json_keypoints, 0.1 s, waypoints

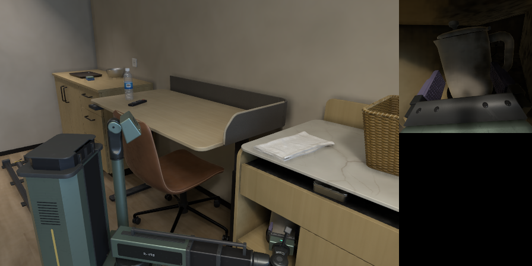R 686 103 104, 25 95 18, 97 -26 1, 94. Base. Camera 418 -1002 915, -8 94 -33, 100 9 0
{"arm": {"points": [655.3, -10.8, 82.2, 631.0, 117.9, 103.7, 740.7, 88.4, 104.5]}, "base": [0.0, 0.0, 0.000]}

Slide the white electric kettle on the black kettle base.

{"arm": {"points": [651.4, 5.5, 82.2, 628.0, 134.4, 103.7, 737.5, 104.2, 104.1]}, "base": [0.6, -0.3, -0.001]}
